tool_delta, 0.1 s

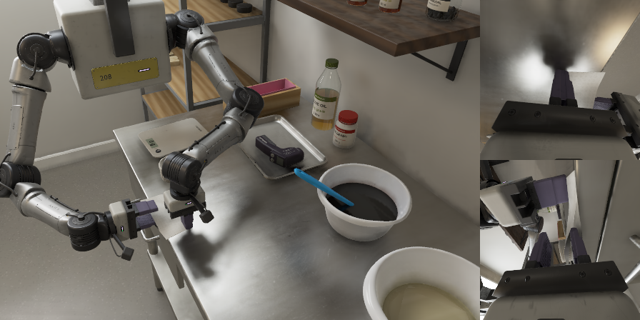R -227 761 787, 88 7 46, -6 100 -3, 34. L -135 777 771, -1 100 0, -89 -1 -46, 0. Base. Camera 790, 1 60 80, 100 -1 0

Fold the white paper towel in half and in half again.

R485512460502500500521 L499498503501500500501 B500500500
